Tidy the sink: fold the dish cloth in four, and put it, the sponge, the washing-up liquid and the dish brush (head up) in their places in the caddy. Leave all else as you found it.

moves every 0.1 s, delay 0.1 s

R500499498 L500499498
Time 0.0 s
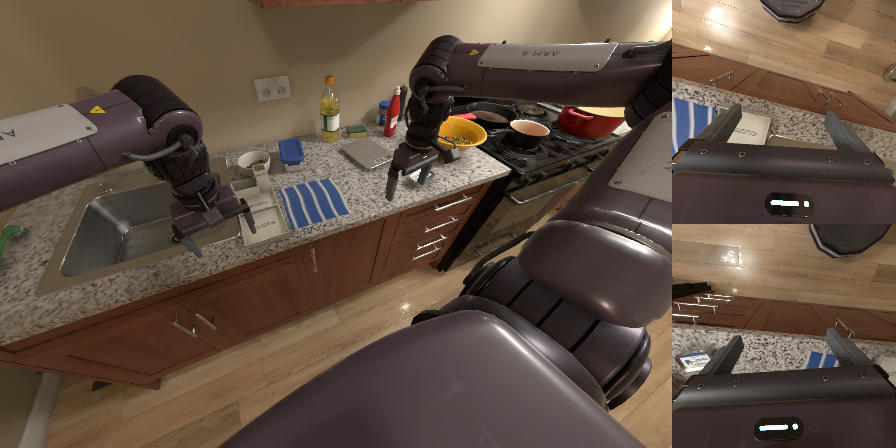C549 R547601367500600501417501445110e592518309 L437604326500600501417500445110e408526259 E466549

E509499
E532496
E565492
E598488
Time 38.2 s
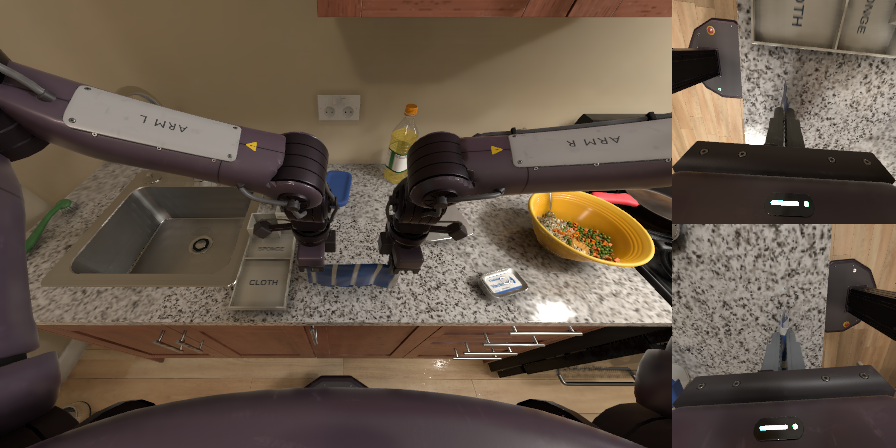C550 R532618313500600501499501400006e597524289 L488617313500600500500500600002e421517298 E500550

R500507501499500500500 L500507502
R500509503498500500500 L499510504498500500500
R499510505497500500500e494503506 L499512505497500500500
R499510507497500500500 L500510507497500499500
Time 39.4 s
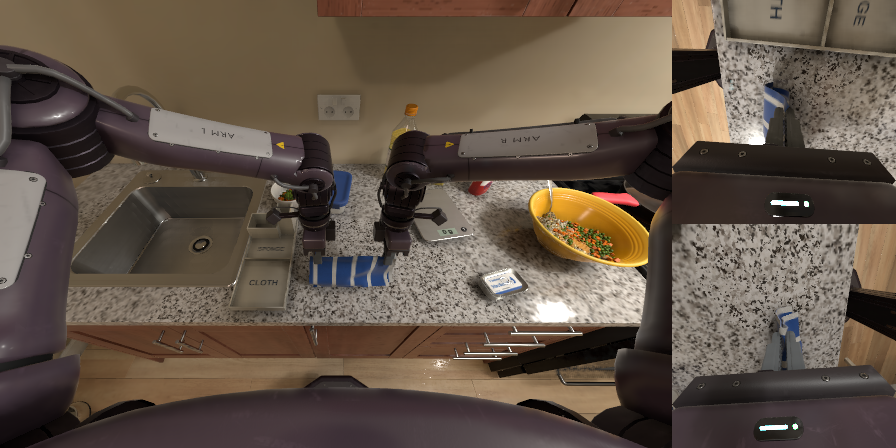C550 R532628324500599485500485401006e589529296 L488628324500599483500517599002e427525303 E500550

R499507510495500500500 L500507510496500500500
R499507510495500500500 L499508510495500500500
R499507510496500500500 L499507510495500500500
R499507510496500500500 L500507510495500500500
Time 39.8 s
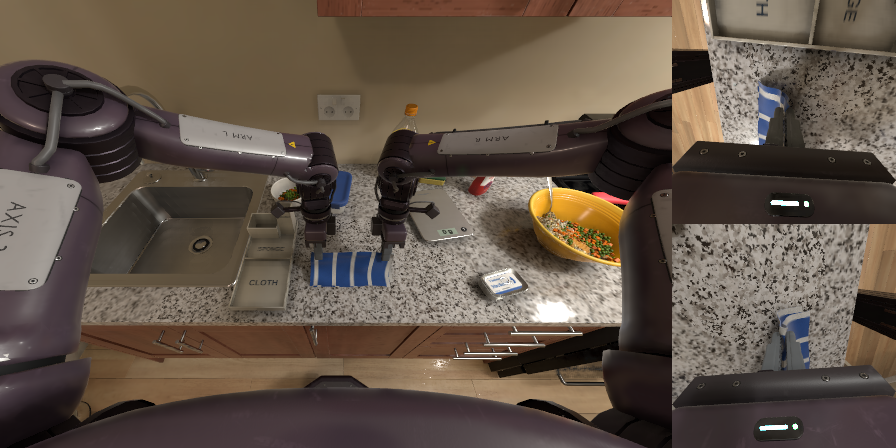C550 R532631329499597477500477403006e584532300 L488631329500597476500524597002e432529305 E500550

R500507509496500500500 L500507509496500500500
R500508510496500500500 L499508509496500500500
R500508510496500500500 L499509509496500500500
R499508509496500500500 L499508509496500500500
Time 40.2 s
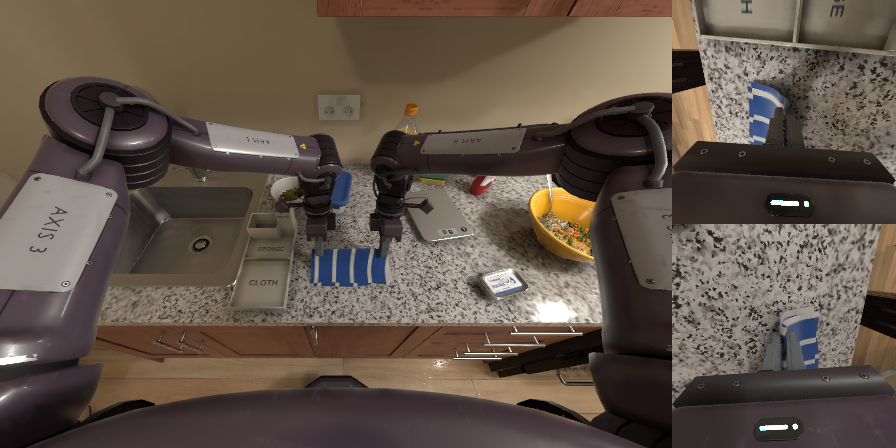C550 R532635334499596471500471404006e578535303 L488635334500595469500531595002e438532306 E500550

R499507509496500500500 L500508508496500500500
R500508508496500499500 L500508509496500500500
R500508508496500499500 L499508508496500500500
R500508507496500500500 L499507507496500500500
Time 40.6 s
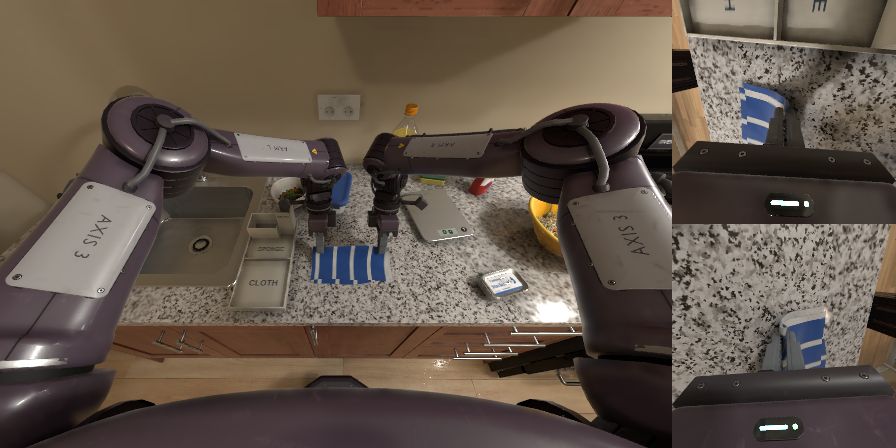C550 R532639338500593464500464407006e569539306 L488638339500593463501537593002e446537307 E500550

R500506506 L499506505
R500504503499500500500 L499503502499500500500
L499501499
L499500499
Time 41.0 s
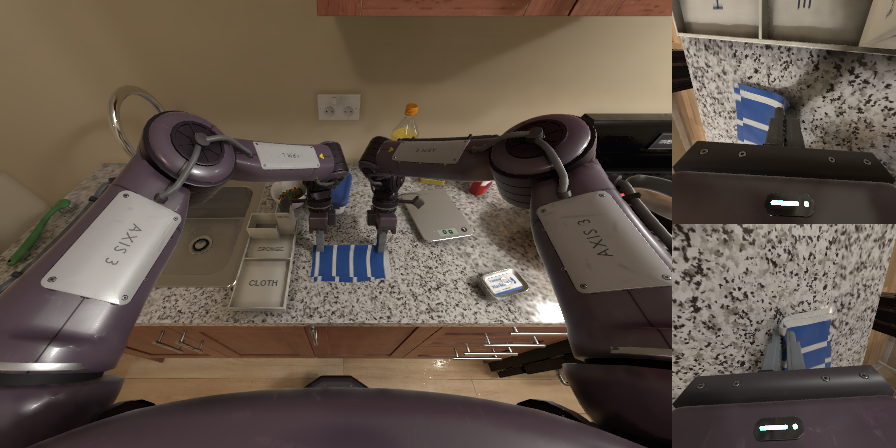C551 R532641341500592461500461408006e563542307 L488641341500591460500540591002e453541307 E500550

L499500498499500500500
R500500499
R500500499
R500499498499500500500
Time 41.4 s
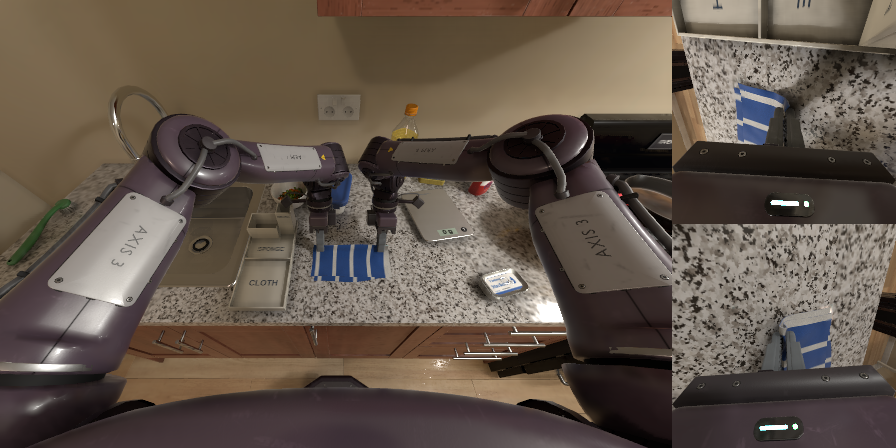C550 R532641341500592461500461408006e562542307 L488641341500591459501541591002e454542307 E500550

hold
L498499497
R500500498
L498499497
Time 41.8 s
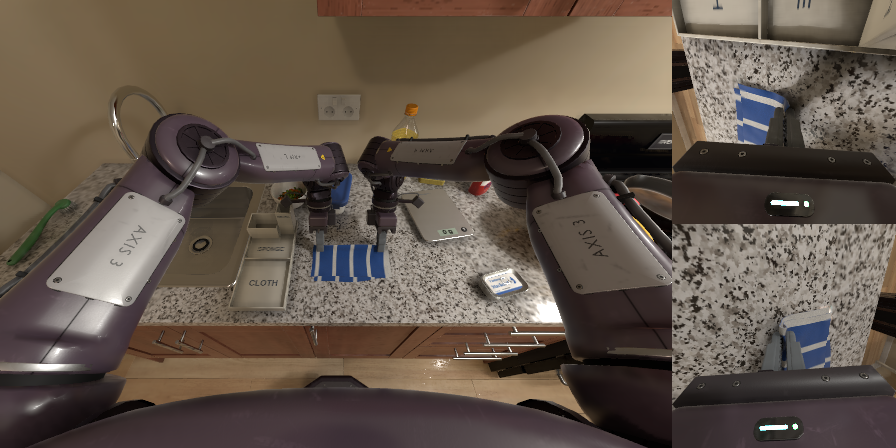C550 R532641341499592460500460408006e562543307 L488641341500591459500541591002e454542307 E500550

hold
hold
hold
R500499498500500500516 L499500498500500500520
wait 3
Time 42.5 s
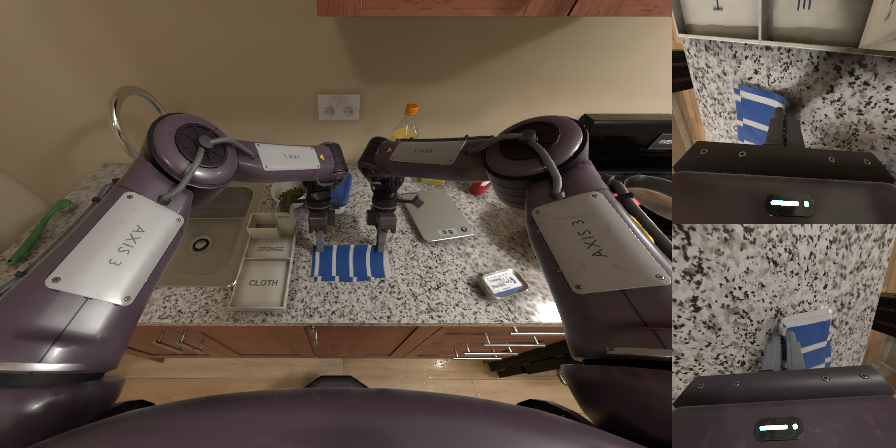C550 R532641341499592460500460408006e561543307 L488641341500591459500541591002e453542307 E500550

hold
hold
hold
hold
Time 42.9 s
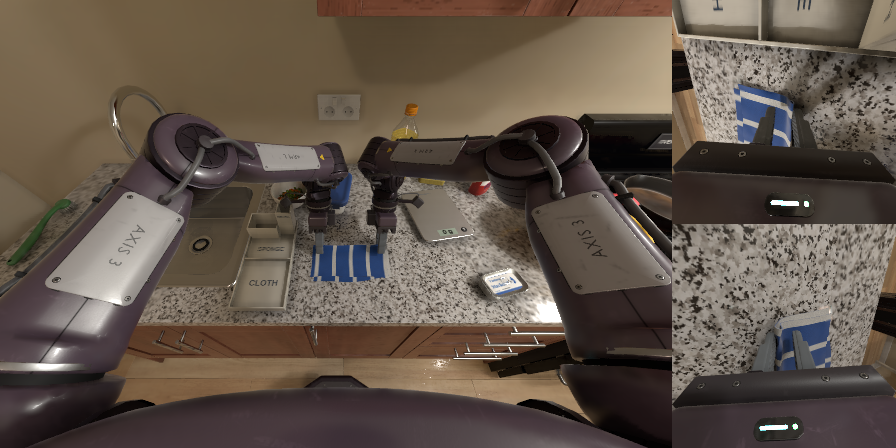C550 R532641341499592460500460408022e561543307 L488641341500591459500541591022e453542307 E500550

R500498498 L499498498
R500496499 L499496499
R500494500 L500494500
R499491501 L500492502
R499489502e489493500 L500490503
